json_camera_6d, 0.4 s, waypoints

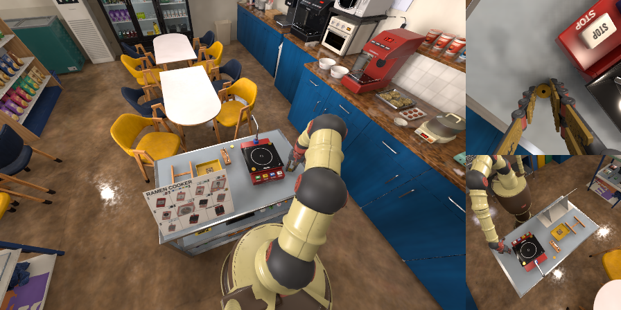R 404 95 1164, 0 60 80, -91 -32 24, 24. Base. Head -19 53. Camera 1015, 0 -60 -80
{"arm": {"position": [0.404, 0.095, 1.164], "rotation": [-0.404, 0.729, -0.552, -0.915, -0.322, 0.244], "gripper": 0.024}, "base": [0.000, 0.000, 0.000], "head": [-0.332, 0.923]}

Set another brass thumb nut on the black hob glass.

{"arm": {"position": [0.404, 0.074, 1.136], "rotation": [-0.016, 0.796, -0.605, -1.000, -0.013, 0.009], "gripper": 0.015}, "base": [0.000, 0.000, 0.000], "head": [-0.331, 0.923]}
